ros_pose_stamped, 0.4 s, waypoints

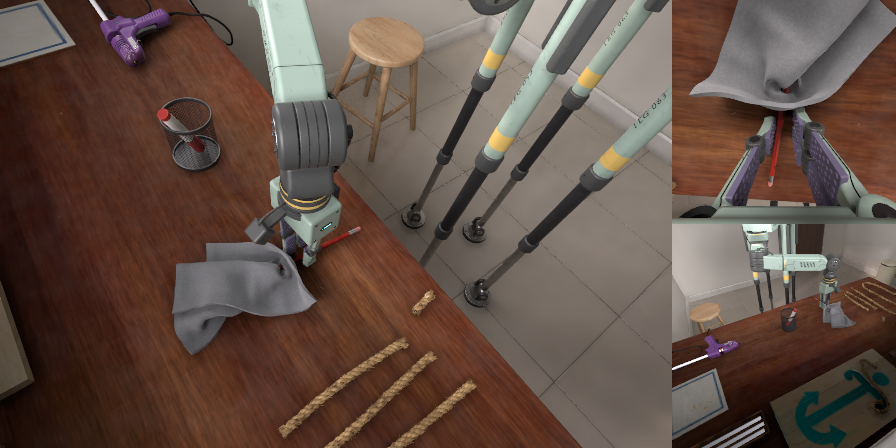R 455 497 771, 0 0 -100, 77 -64 0, 21. Camera 409 791 1312, 0 -54 -84, -98 -16 10
pose: {position: {x: 0.4547, y: 0.4975, z: 0.7708}, orientation: {x: 0.905, y: 0.425, z: -0.001, w: 0.002}}
gripper: {position: 0.0210}

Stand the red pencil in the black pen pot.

pose: {position: {x: 0.4542, y: 0.4973, z: 0.7664}, orientation: {x: 0.905, y: 0.425, z: 0.000, w: 0.002}}
